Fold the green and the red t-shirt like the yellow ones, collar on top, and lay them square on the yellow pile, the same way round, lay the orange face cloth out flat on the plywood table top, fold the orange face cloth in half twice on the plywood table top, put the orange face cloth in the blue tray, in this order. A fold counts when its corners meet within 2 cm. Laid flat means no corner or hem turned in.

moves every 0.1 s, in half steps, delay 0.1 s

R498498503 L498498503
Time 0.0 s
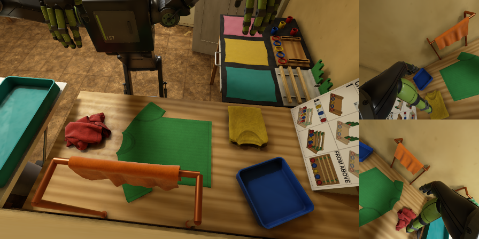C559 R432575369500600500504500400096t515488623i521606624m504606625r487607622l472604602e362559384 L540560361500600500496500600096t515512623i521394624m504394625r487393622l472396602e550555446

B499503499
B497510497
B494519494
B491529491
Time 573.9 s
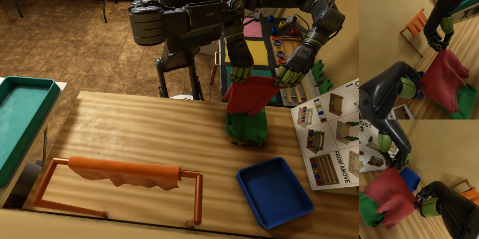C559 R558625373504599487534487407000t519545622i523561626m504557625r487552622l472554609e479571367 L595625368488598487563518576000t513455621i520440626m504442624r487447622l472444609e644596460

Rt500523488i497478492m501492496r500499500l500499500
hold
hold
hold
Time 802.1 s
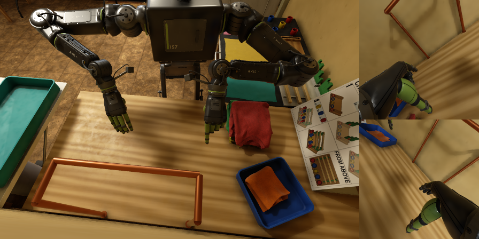C559 R445664351511599495533492406096t515488623i522606624m504606625r487607622l472604602e372602421 L528651332499599487509514599072t515512623i515394624m506456574r490460566l479461560e608613370

R503498502
hold
hold
hold
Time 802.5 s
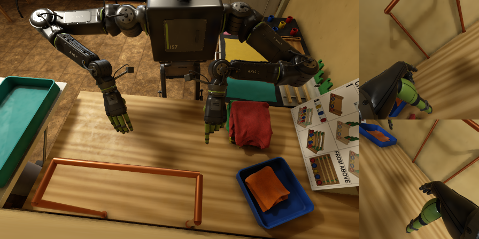C559 R445664350511599495533491406096t515488623i522606624m504606625r487607622l472604602e372602421 L528651332499599487509514599072t515512623i515394624m506456574r490460566l479461560e608613370

done
